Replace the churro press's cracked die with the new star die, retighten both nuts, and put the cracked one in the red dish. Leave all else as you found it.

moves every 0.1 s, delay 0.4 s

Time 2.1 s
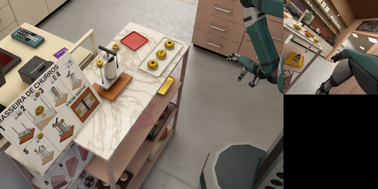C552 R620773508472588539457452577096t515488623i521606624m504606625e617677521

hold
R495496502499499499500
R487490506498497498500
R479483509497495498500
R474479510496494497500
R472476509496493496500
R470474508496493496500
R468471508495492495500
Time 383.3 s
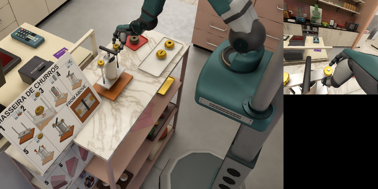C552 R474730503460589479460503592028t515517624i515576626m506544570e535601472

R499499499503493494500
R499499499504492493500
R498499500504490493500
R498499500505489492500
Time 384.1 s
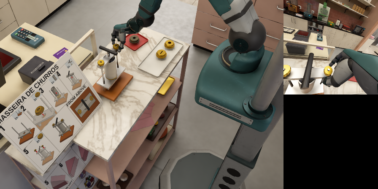C552 R474730503473594480448503586027t515518624i515576626m506544574e536600471

R498499499508484492500
R498499498508484493500
R498500498508484493500
R498500498509484494500
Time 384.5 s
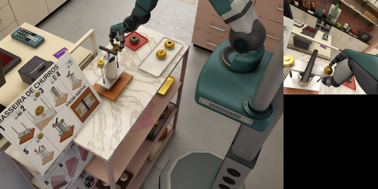C552 R473730503487598484434503575027t515518624i515576626m506544574e536600470

R499500498509484495500
R499500498508485495500
R499500498508486496500
R499500498508487497500
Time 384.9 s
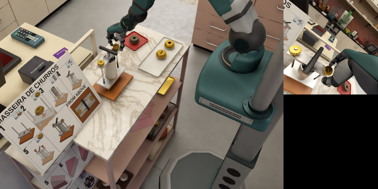C552 R473730503500600494419504559027t515518624i515576626m506544574e535600469

R500500498507488497500
R499500498506490498500
R499500498506491498500
R500500499
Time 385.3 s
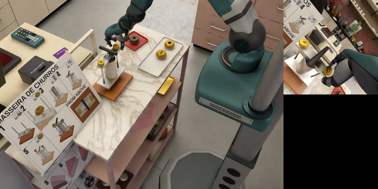C552 R473730503507599507409504540027t515518624i515576626m506544574e535600468

hold
R500500500500500500500
R500500500
hold
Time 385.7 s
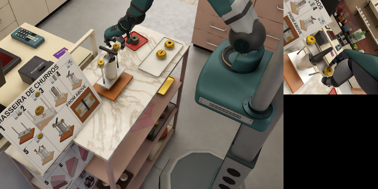C552 R473730503508598518404504526027t515518624i515576626m506544574e534599468

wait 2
Rt500505500i500494500
hold
Ri500494500
Rt500504500i500493500
Rt500504500i500494500
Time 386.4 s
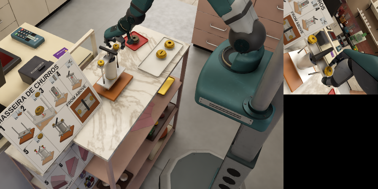C552 R473730503509598519403504525026t515518624i515576626m506544574e534599468

Ri500493499
Rt500504500i500498499
Rt500500499i500497499
Rt501513497i502485496m500500498
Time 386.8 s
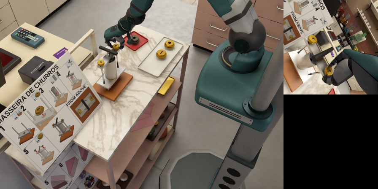C552 R473730503509598519403504525017t515524624i515568626m506544574e534599468

Rt503526492i505472490m500500497
Rt504534486i507464483m500500497
Rt504534486m500500497
Rm500500497
Rm500500497
Rt507533486i506468484m500500497
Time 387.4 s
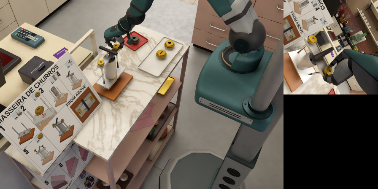C552 R473730503509598519403504525012t515527624i518564626m506544573e534599468

hold
R501499503m500500497
R501499503500501500500
R501499504498504501500t508533486m500500497
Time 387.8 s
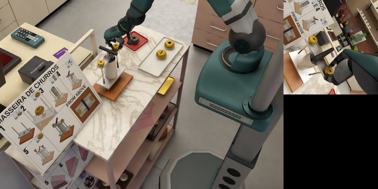C552 R473730502508598519403504524010t513528624i516562625m506544569e534600467

R501499504495508502500
R501499504493511502500
R501499505492513503500m500501498
R502499505491515504500
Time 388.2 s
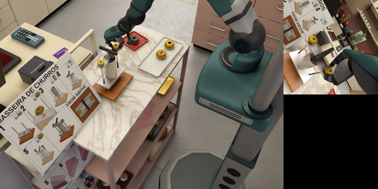C552 R473730502508598519403504525010t513528624i516562625m506544566e534599467

R502499505491517504500
R503499505491517505500t513533486i506469485
R503499505492516505500
R504499505493514504500
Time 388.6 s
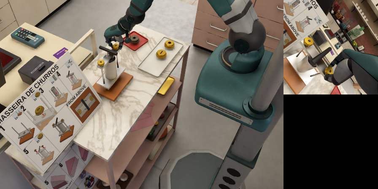C552 R473730502507599510407503537010t511528624i516562625m506544564e534600468

R504499505494512504500t517534486
hold
Rt520534486
R504499504499502500500
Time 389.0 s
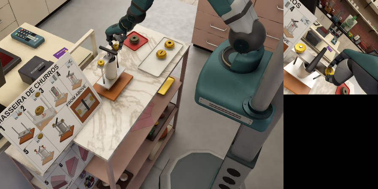C552 R472730502501600496417503555010t507528623i516561625m506545562e535600469

Rt522534485
hold
Rt518527491i504477490
Rt506509498i501492497
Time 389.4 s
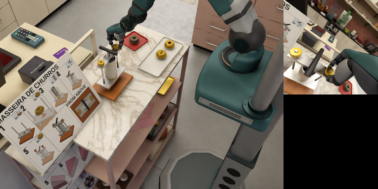C552 R472730502497600492422503562010t505528623i516561625m506545562e535600469

Rt497499500i497501500
Rt495496500i491504500
Rt498495500i496504500
Rt505489500i498511499m500499505
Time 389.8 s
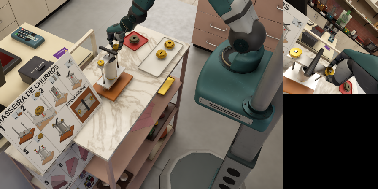C552 R473730502497600491422503563010t508529623i520562625m506545562e535599469

Rt507491501i497512499m500498507
Rt508495501i498509500m500498508
Ri499502500m500500506
Rm500501505
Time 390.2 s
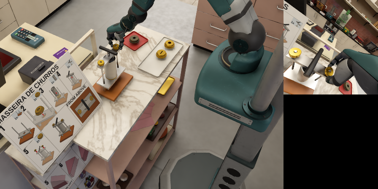C552 R473730502497600491423503564015t505525623i517567626m506545562e535599469

hold
R500496500501499500500t501500500m500500502
R499492499501498499500
R499488499502497499500
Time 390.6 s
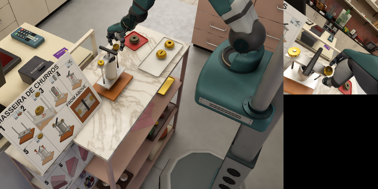C552 R473730503497600491423503564028t513517624i515578625m506543571e535599470

R500487500502496499500
R501487500503495499500
R500487499503495498500
R498486497503494498500
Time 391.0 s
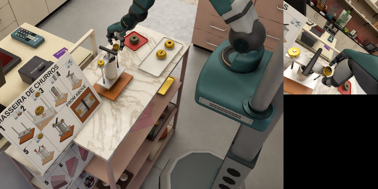C552 R473728503497600492422503563027t514518624i515576625m506544574e536598469

R496485494504492497500
R494486490504490497500
R492487486505488497500
R491490484505487498500
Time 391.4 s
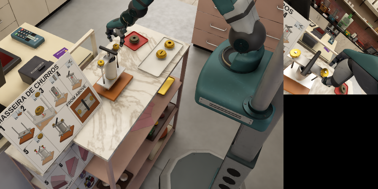C552 R473723503500600495418502558027t515518624i515576625m506544574e539595467

R491494483505487498500
R490497482505487498500
R489498481505487498500
R489499480505487498500
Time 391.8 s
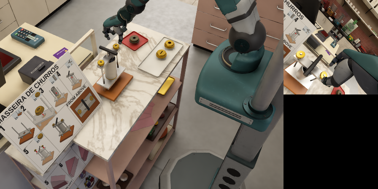C552 R471717500504600502411502546027t515518624i515576625m506544574e541592463

R489500480506487499500
R489500480506486499500
R489501480506486499500
R489502480507485499500
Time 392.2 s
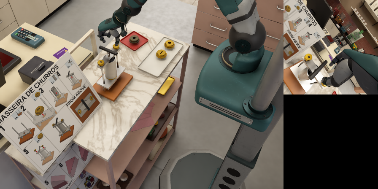C552 R468715493506599510404502529027t515518624i515576625m506544574e540591460

R490505481508485500500
R491509482509484500500
R493513483510484500500
R495515486509486501500
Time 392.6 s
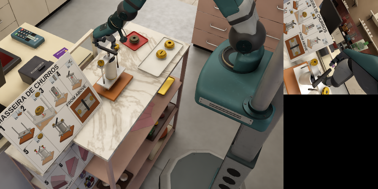C552 R463715486505598520401503511027t515518624i515576625m506544574e538591456

R497515489508488501500
R499515494507491501500
R499514497506493501500t500501500
R500514498504495501500t501506500i501495500m500500499
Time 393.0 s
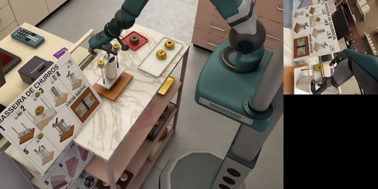C552 R459719479499594533401503489027t515518624i515576625m506543574e535594454

R500513498503496501500t500501500i500499500m500500501
R500512499502498501500t500499500m500500501
R500510500m500500501
R500506500
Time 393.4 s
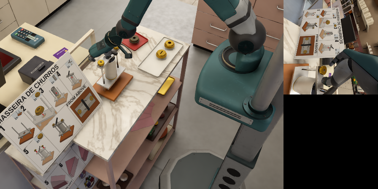C552 R458725477493590542403504475027t515518624i515576625m506544574e530597453

R500502500
R500500500
hold
hold
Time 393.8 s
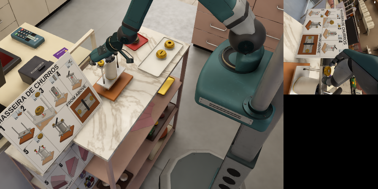C552 R458730476490589544404504472025t515519624i515575625m506543575e527601454

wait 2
R500499500t500505500i500496500
hold
Rt500505500i500496500
Rt500504500i500496500
Rt500504500i500496500
Rt500504500i500496500
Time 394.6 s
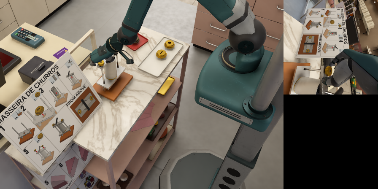C552 R458730476490589544404503472025t515519624i515574625m506543575e527601454

Rt500504500i500496500
Rt500505500i500496500
Rt500501500i500499500
Rt501514496i502487496m500500498
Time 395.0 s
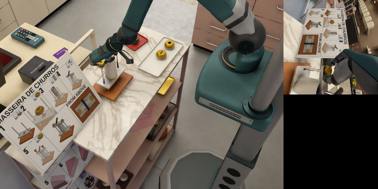C552 R458730476490589544404503472016t515525624i515568625m506543575e527601454

Rt503527490i504475490m500500497
Rt504536485i506467485m500500497
R500500500t504534486i505468486m500500497
Rm500500497
Ri506468486m500500497
Rt504534485m500500497
R500500500497503499500
R499499501494506498500t505534485m500500497
R499499502491510498500
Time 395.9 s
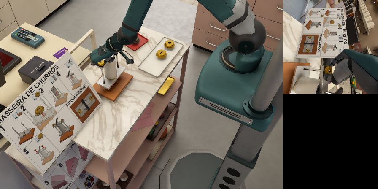C552 R458730477490589544404503472011t515528624i516565625m507544570e527601454

R499499503490512498500m500500497
R499499503489514498500
R499499504488515498500
R500499504488516499500t510535485m500501498
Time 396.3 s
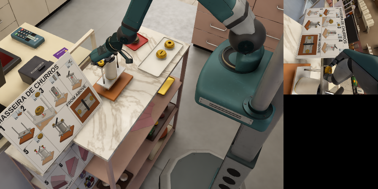C552 R458730476493591541403503476011t514528624i515565625m507544567e527601454

R500499504489516500500
R500499504490514500500
R501499502492511500500
R501499500496507500500t512535485i505471487
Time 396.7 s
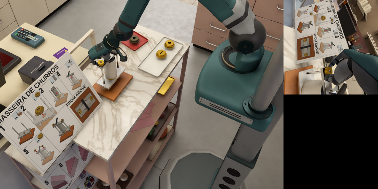C552 R458730476501596527400503493011t510528624i516564625m507544564e527601455

R501499500498503500500
hold
hold
Rt511527491i503477491
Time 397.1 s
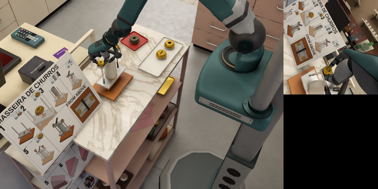C552 R458730477505599513401503513010t510529624i516563624m507545563e527601456

Rt504509498i501492498
Rt500499500i499501500
R500500498t500497500i499503500
Rt500496500i499504500
Rt504488500i499512500m500499505
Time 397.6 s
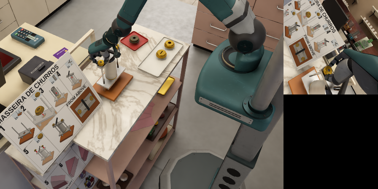C552 R458730478505599511401503516010t510529624i518564625m507545563e528601456

R501500501t506488500i498513500m500498507
Rt505492500i499507500m500498508
Rt502499500i499501500m500500506
Rt501502500m500501504
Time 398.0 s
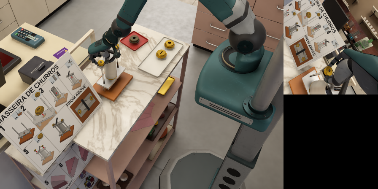C552 R458730477505599511401503515017t509524624i517568625m507545563e528601456

R500498500t501501500i499500500m500501503
R500489501500501500500i500501500
R501480501499502501500t500496500i500504500
R504473499498504502500
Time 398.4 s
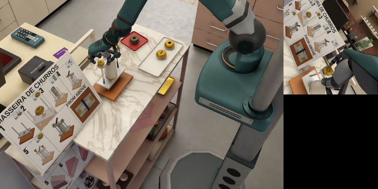C552 R458730477505599511401503515029t514515624i515577625m507543572e528601456

R509471496497505502500t500494500i500506500
R518470493497505502500t500493500i500507500
R527472489496506502500t500495500i500505500
R534476489496507502500t500493500i500507500
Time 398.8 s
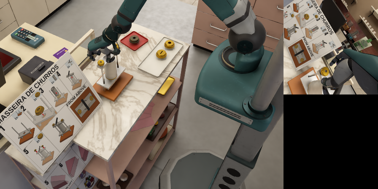C552 R458725477504599510402503517031t515515624i515579625m507543574e530598456

R537479490496507502500i500504500
R540483492496507501500t500493500i500507500
R543486494497506501500i500504500
R544489495498505500500t500494500i500506500
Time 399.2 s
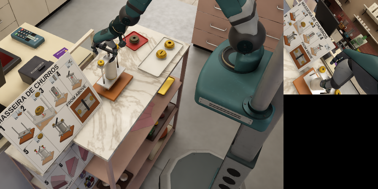C552 R466713474501600505403500525041t515508624i515586625m507543574e540589452

R542490497499504500500t500495500i500504500
R539492499499504499500t500495500i500505500
R533493501500504499500t500496500i500504500
R519496502500502499500
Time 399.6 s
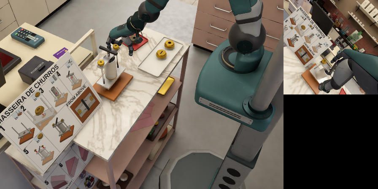C552 R483706470499600501406499534052t515501624i515593625m507543574e555580448

hold
hold
R499500501
hold
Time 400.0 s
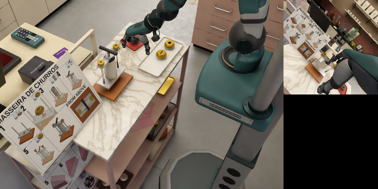C552 R498703470499600500408499539061t515495624i515599625m507543574e568575445

hold
hold
hold
hold
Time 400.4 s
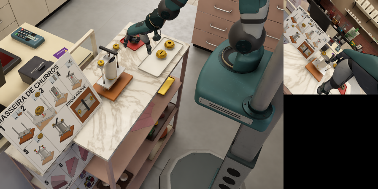C552 R498703470500600500408500539062t515494624i515599625m507543574e569575444

hold
hold
hold
hold
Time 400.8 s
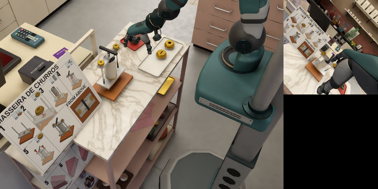C552 R498703470500600500408500539062t515494624i515599625m507543574e569575444

hold
hold
hold
hold
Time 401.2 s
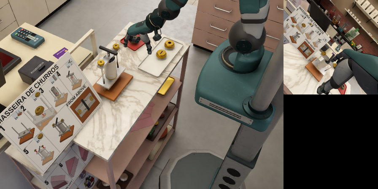C552 R498703470500600500408500539062t515494624i515599625m507543574e569575444

hold
hold
hold
hold
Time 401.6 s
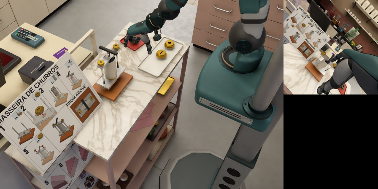C552 R498703470500600500408500539062t515494624i515599625m507543574e569575444

done
